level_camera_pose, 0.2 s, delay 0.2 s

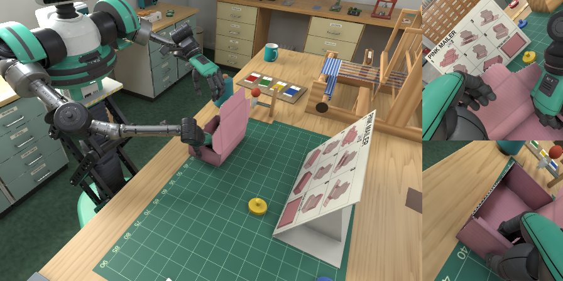R -22 705 760, 0 100 1, 43 0 90, 3, tips 16 50 122, 21 68 125, 4 67 124, -13 65 121, -28 88 110. L -2 499 851, 12 99 -11, -74 16 66, 59, tips 15 -11 124, 21 -85 126, 4 -85 125, -12 -84 121, -28 -89 109. Base. Camera 1615, 2 64 77, 100 -3 0
R494676440500600501543500590003t500500500i500500500m500500500r500500500l500500500 L500625463512599489426516566059t500500500i500500500m500500500r500500500l500500500 B500500500

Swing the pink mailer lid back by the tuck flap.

R494676440500600500543500590000t505536475i499477492m500493498r501493498 L507617457512599492420515558046t500495500i500507500m500507500r500508500l500511500
